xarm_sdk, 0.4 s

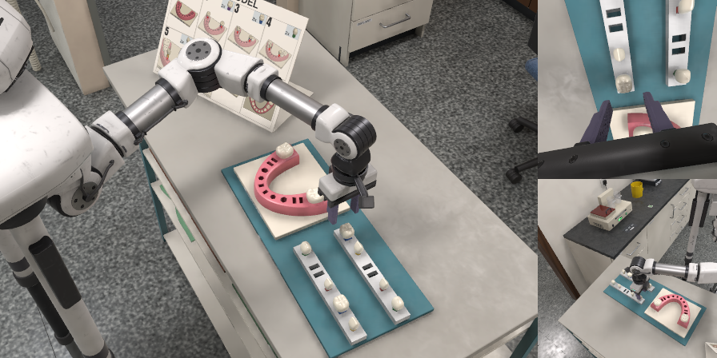R 650 -354 94, 0 0 -100, -97 23 0, 47. Base. Camera -6 -826 1121, 45 48 -76, 72 -70 -1
arm.set_servo_cartesian([650.0, -354.4, 94.3, 179.9, 0.1, -103.2])
arm.set_gripper_position(362)
base.move(0.0, 0.0, 0.0)

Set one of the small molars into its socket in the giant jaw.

arm.set_servo_cartesian([648.1, -370.2, 88.3, 179.9, 0.1, -108.5])
